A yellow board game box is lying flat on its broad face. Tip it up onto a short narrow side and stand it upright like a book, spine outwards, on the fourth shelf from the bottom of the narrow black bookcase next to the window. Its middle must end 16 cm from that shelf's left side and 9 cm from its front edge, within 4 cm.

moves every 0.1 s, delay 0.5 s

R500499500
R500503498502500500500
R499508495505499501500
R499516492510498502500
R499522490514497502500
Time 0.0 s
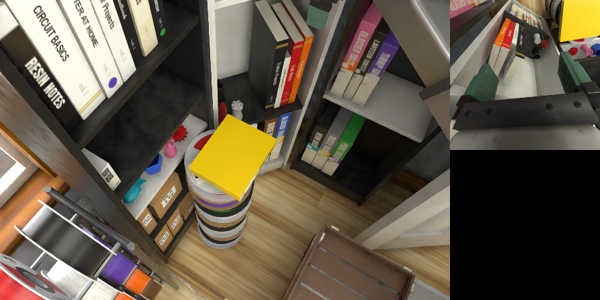C563 R555634400500600500447499415094e567593380

R499527487516496502500
R498529486518495502500
R498529485519494502500
R498529485519493502500
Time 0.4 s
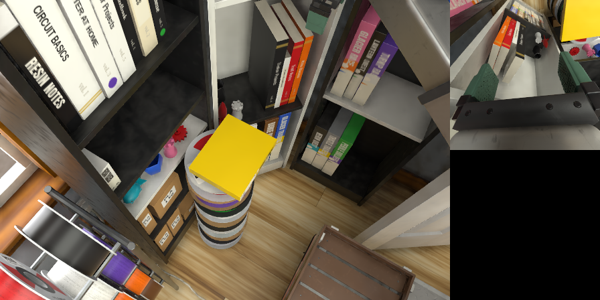C563 R555638399498600507448505415094e568596375

R498529485518493502500
R498529486518493502500
R497529486518492501500
R497528486518491500500
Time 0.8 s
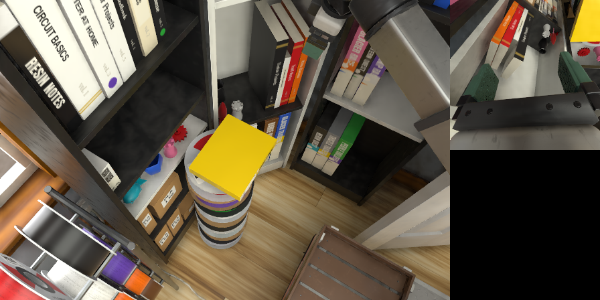C563 R555650393495595531453525415094e571609358

R497527486517491500500
R497527486517490500500
R497527485516490500500
R497526485516489500500
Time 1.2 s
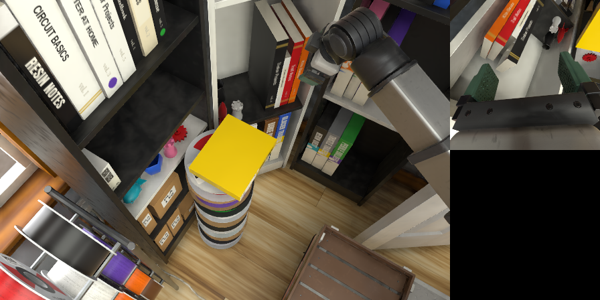C563 R554664387487582556463548421094e574626342

R496525486516489500500
R496525486516488499500
R495525486515488499500
R495525486515487499500
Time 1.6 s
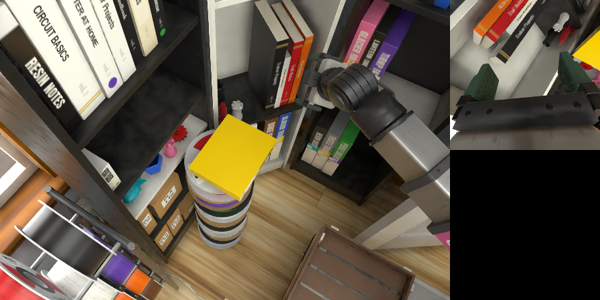C563 R553674382480569570472564429094e578642328

R495525487515487499500
R495524486514487499500
R495524486513487500500
R495523487513486500500
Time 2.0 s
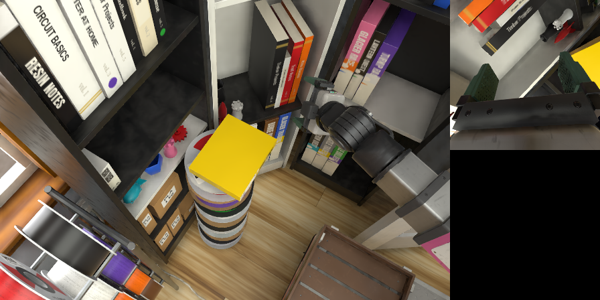C563 R551685376468552579484579441094e582658318

R494523487514486500500
R494522487513486500500
R493523487513485501500
R493523487512485501500
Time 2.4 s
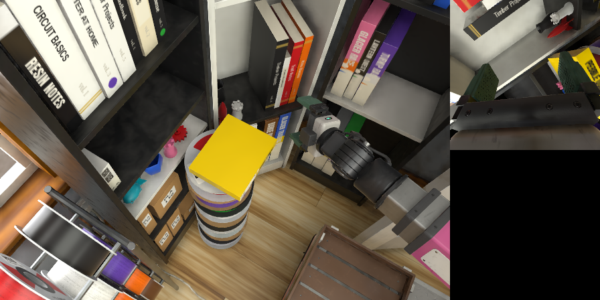C563 R549695371453535581494590457094e587674312

R493522486512485501500
R493520487512484501500
R494519488510485502500
R495516491509487502500
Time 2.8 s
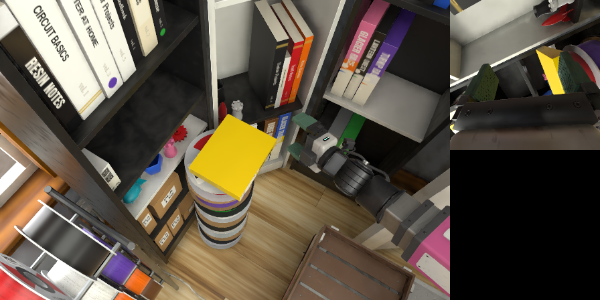C563 R547706365435518574501597477094e592688310

R496511493507490502500
R496508495505493501500
R498504497502496501500
R499501499501498500500
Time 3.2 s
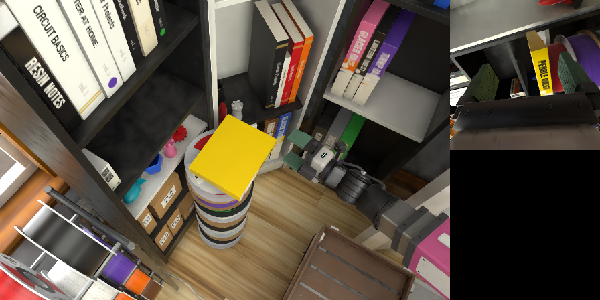C563 R545713360422506562502600492094e596700311

hold
hold
hold
hold
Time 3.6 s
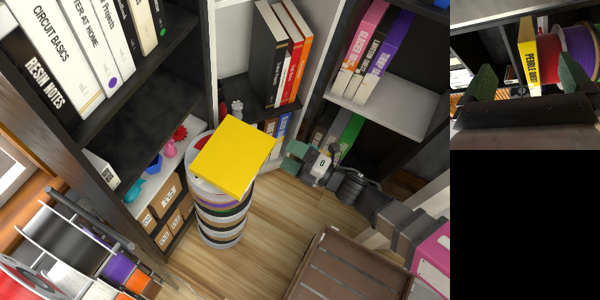C563 R543717358416500554500600500094e597706313

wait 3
R488499508
R477500516
R470501521
R471500520
R476499516
R484499510
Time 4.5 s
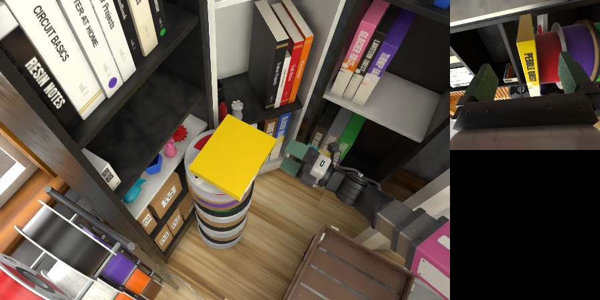C563 R543717358415500553500600500094e596706314

R492499504
hold
hold
hold
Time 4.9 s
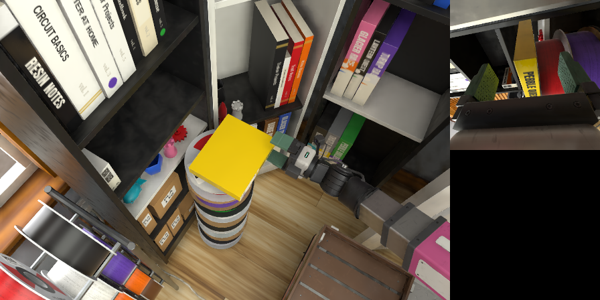C563 R532717366415500553500600500094e585707323

R500499500500500500460
R500499500500500500460
R500500500500500500460
R500500500500500500460
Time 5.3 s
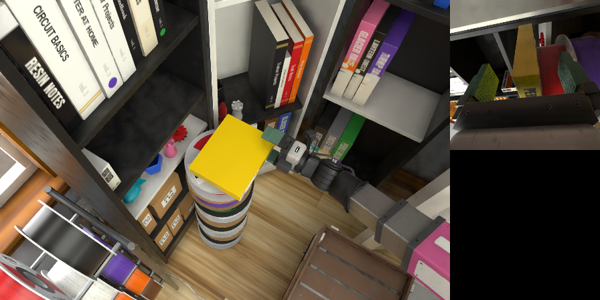C563 R529717368415500553500600500094e583707324

R500499500500500500460
R500499500500500500460
R500499500500500500469
hold
R499495500
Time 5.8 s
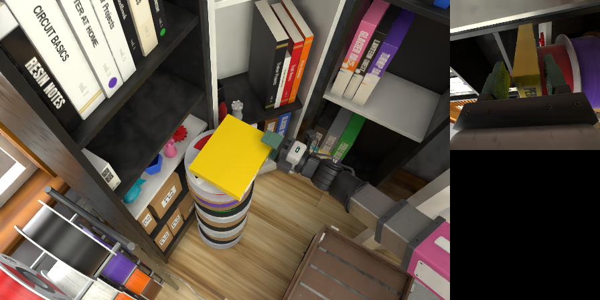C563 R529717368415500553500600500054e584708324

R499487499
R499476498501500500500
R498465497504500498500
R497459496509500495500
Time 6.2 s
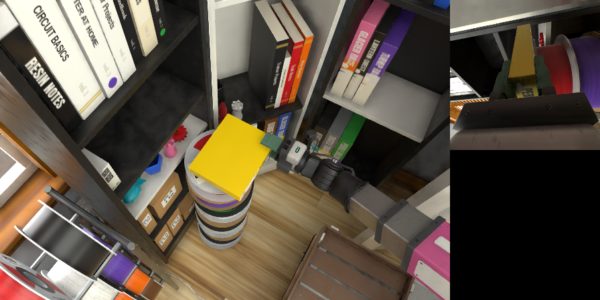C563 R529717368415500553501600500030e584707324

R496457494513500493500
R494458493515500492500
R493460491516500491500
R492461489516500491500
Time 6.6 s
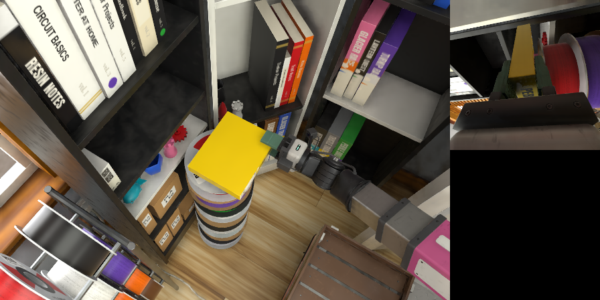C563 R528711368415501553502600502030e583700323

R491462488516500491500
R490462487516500491500
R489463486517500491500
R488465485516500491500
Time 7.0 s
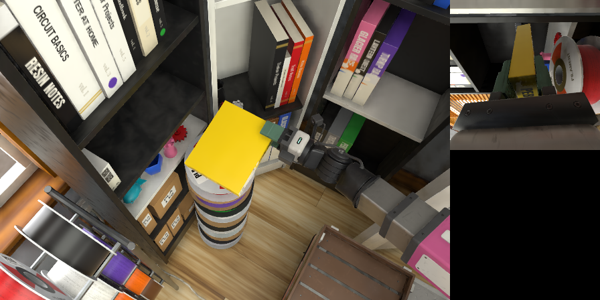C563 R526694365416501554514597520030e582685320

R487466485516499491500
R487467484516499491500
R486469482516500491500
R485470482516500491500
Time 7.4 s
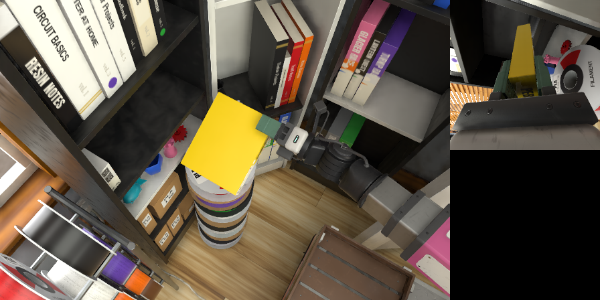C563 R523679360416501554528587541030e579673314

R484471482516499491500
R484474482516499491500
R484475481516500491500
R484477482516500491500
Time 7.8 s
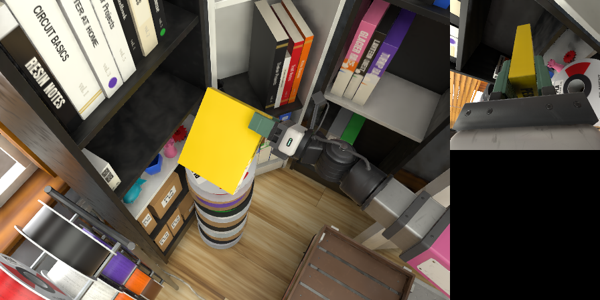C563 R517666354416501554539570560030e575662309

R483478481516499491500
R483480482516499491500
R483482482516500491500
R484485483516500491500
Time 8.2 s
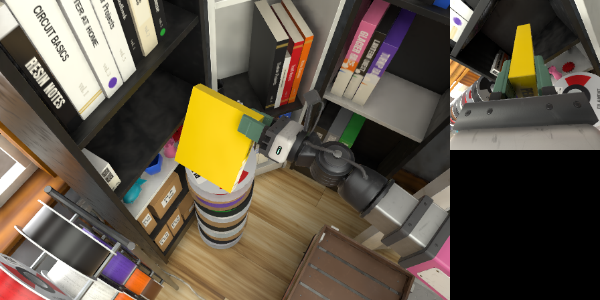C563 R510654345416501554549545575030e569654302

R485488484514500492500
R486491486510500494500
R487493488506500496500
R491495492504500498500
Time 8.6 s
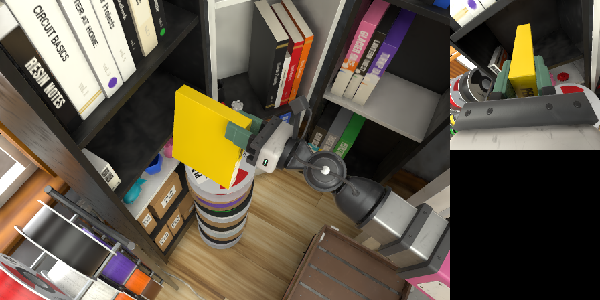C563 R504647339416501554552523582030e564648296

R495497495
hold
hold
R500498500500500501500
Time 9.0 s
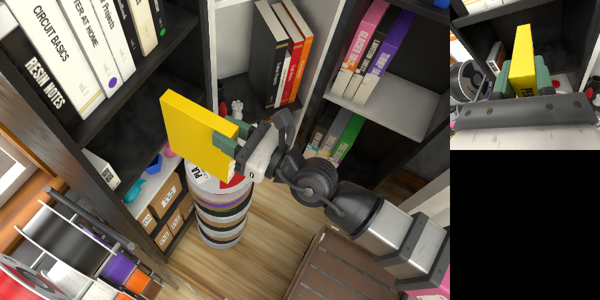C563 R498644333416501554554502584030e559645292

hold
hold
hold
R490498506
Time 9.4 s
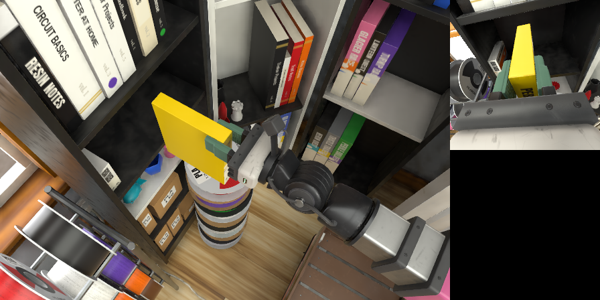C563 R496643331416500554554500584030e558644291

R478498513
R465498521
R458498525500499500500
R454498527
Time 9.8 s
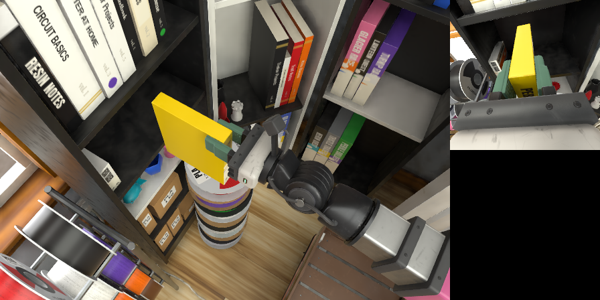C563 R497643331416500554554500584030e558644291

R454498528
R454498527
R455499527
R460500524
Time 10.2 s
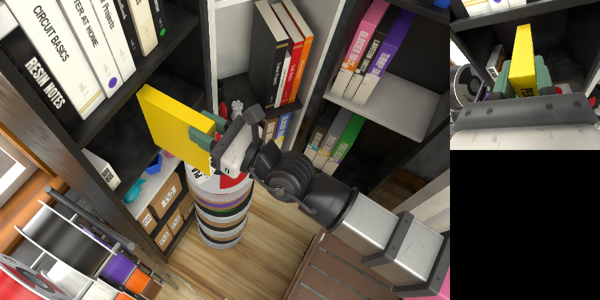C563 R484642339416500554554500584030e546644299

R466501520
R476504513
R485507508
R493507504
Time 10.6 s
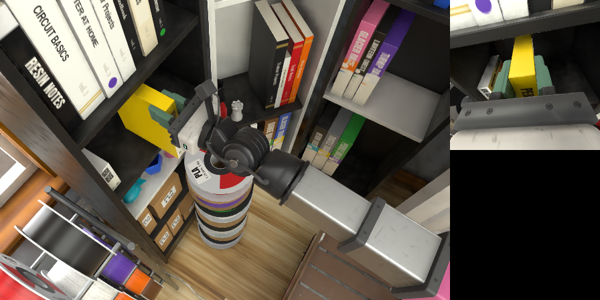C563 R465642350415500553553500585030e527644310

R497506502
hold
hold
hold
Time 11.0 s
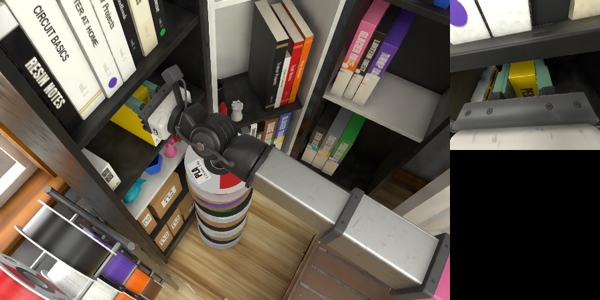C563 R455645357415500553553500585030e516645317

hold
hold
R500498499
hold
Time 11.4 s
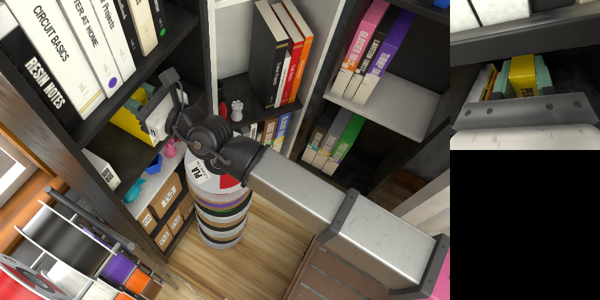C563 R454647357415501553553500585030e516647317

R499498499
R499498499
hold
R500498499500500500540
R500499500500500500540
R500499500500500500540
R499499500500501500536
hold
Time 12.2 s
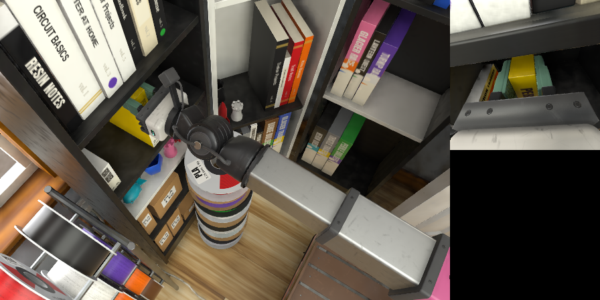C563 R454646357415500553553500585030e516647317

hold
R502499499500500500500
R509499494
R518499488
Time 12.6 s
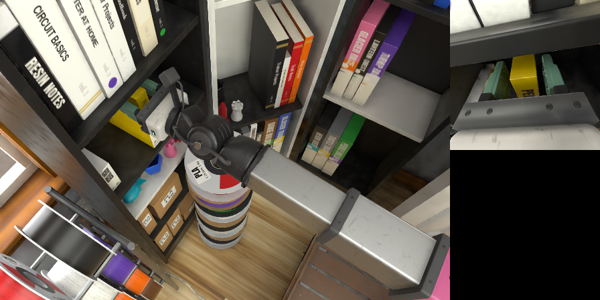C563 R454646357415501553553500585070e516647317

R530499481
R539499476
R543500473
R542500474
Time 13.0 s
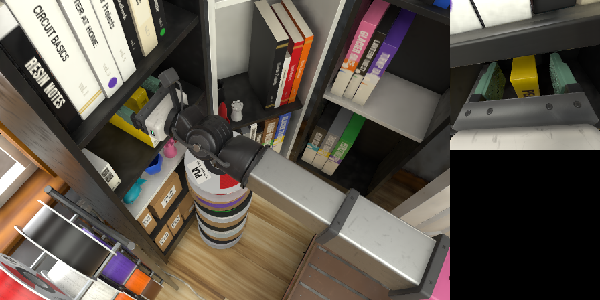C563 R454646357416501554554500584070e517647316

R534499480
R524499486
R511500493
hold
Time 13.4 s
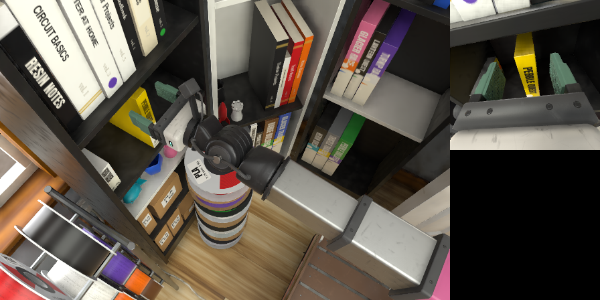C563 R467646348416501554554500584070e531647307

hold
hold
R500499500
hold
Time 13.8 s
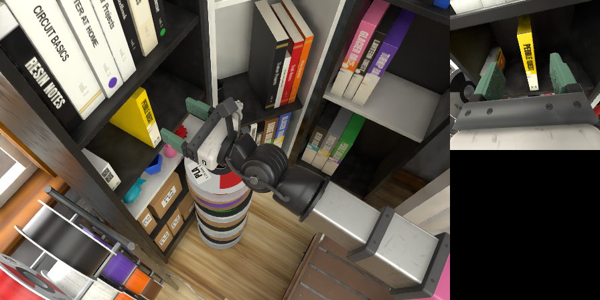C563 R480646340416501554554500584070e542647300

hold
hold
hold
hold
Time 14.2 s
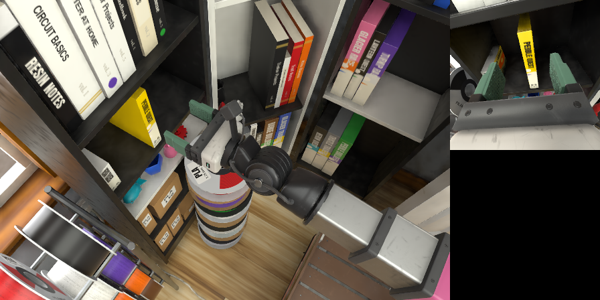C563 R480646340416501554554500584070e542647300

hold
hold
hold
hold
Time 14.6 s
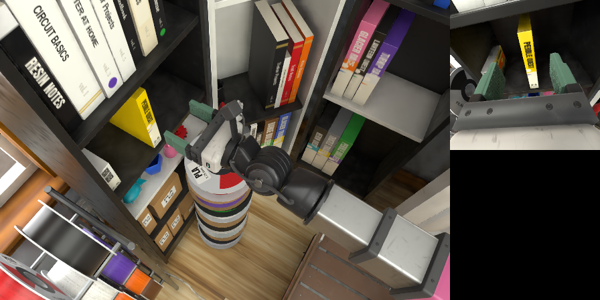C563 R480646340416501554554500584070e542647300

hold
hold
hold
hold
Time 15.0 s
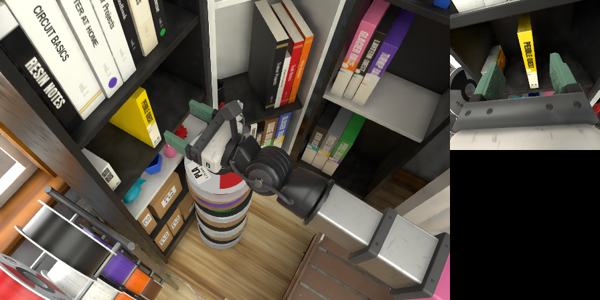C563 R480646340416501554554500584070e542647300

done
